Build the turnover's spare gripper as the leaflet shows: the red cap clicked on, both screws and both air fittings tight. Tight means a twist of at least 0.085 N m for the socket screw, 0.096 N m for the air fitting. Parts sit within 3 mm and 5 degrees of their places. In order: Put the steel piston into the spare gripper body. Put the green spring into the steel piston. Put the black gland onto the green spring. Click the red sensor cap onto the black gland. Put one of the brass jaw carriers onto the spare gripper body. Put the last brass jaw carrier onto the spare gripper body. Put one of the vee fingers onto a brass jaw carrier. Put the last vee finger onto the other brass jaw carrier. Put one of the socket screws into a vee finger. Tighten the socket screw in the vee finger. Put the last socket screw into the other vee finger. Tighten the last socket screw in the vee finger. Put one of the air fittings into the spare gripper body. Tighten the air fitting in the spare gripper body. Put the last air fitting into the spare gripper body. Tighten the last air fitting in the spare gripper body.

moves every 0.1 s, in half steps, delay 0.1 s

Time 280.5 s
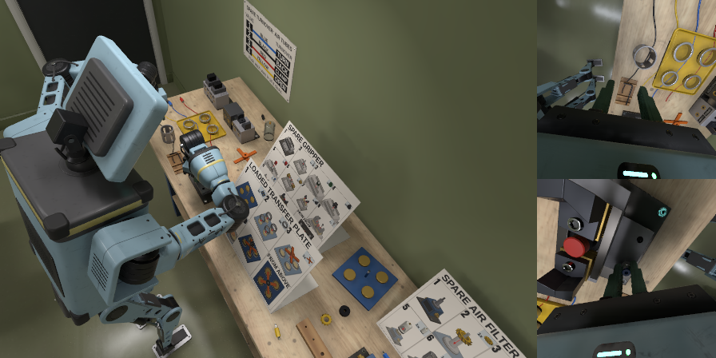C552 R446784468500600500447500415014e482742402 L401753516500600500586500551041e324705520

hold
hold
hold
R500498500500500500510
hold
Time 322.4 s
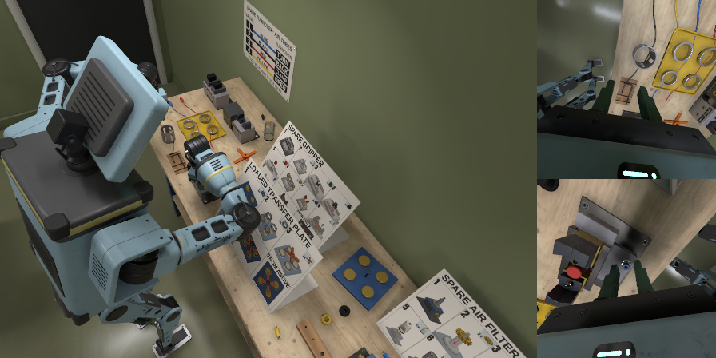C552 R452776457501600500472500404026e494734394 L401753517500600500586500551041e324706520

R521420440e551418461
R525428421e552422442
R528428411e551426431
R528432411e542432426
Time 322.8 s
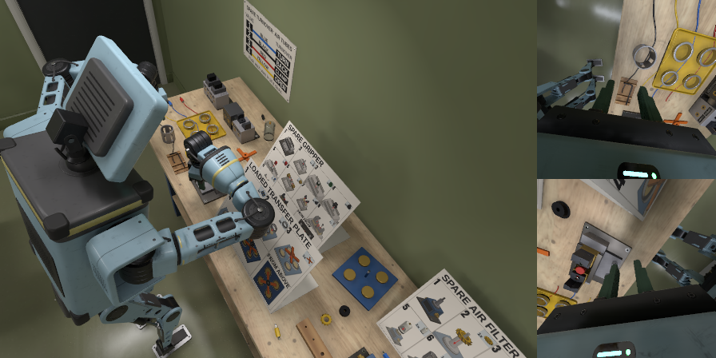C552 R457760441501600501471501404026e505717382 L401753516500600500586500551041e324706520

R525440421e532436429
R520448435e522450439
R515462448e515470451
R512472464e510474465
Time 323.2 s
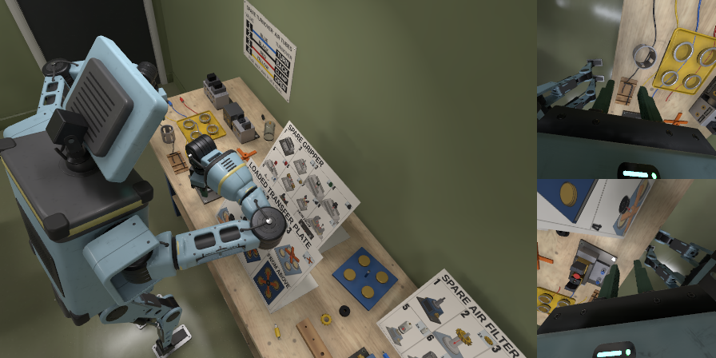C552 R462749427500600501471501404026e510707371 L401753516500600500586500551041e324705520

R507484480e505480481
hold
hold
hold
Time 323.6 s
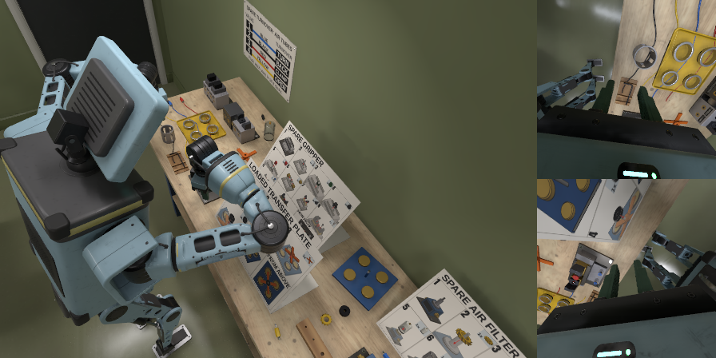C552 R463746424500600500471500404026e512704366 L401753516500600500586500551041e324706520

hold
hold
hold
hold
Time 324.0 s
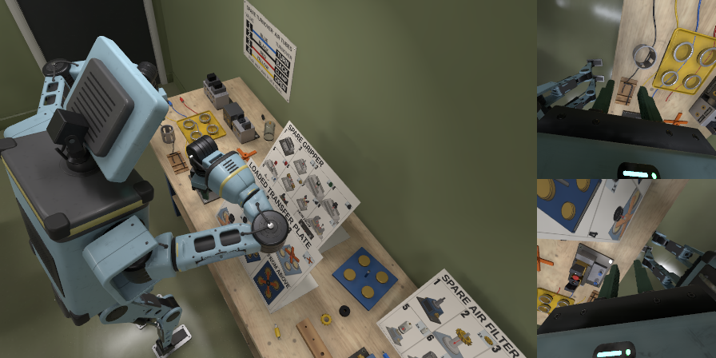C552 R463746424500600500471500404026e512704366 L401753516500600500586500551041e324706520

hold
hold
hold
hold
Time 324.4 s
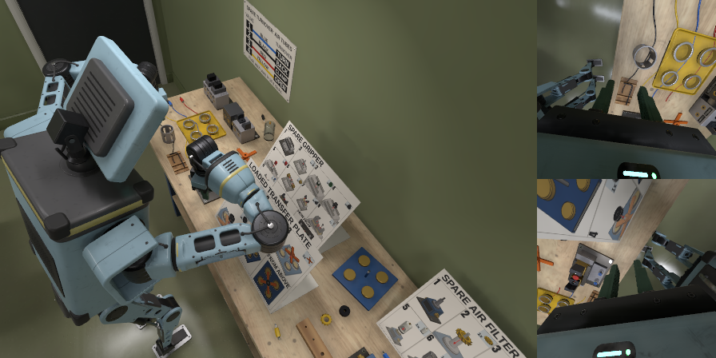C552 R463746424500600500471500404026e512704366 L401753516500600500586500551041e324706520

done
